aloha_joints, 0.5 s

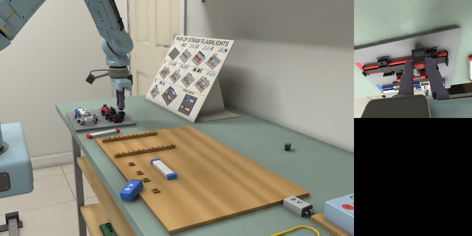R joints -24 41 9 106 -21 39 32, 492 256 60, 0 0 -100, -3 -100 0, 20. Torso joints 526. Base. Camera 154 -877 333, 42 87 -27, 90 -44 0
[-0.424, 0.711, 0.156, 1.856, -0.362, 0.684, 0.553, 0.28, 0.526, 0.000, 0.000, 0.000]

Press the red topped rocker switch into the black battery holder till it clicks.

[-0.419, 0.728, 0.155, 1.863, -0.355, 0.646, 0.561, 0.00, 0.526, 0.000, 0.000, 0.000]
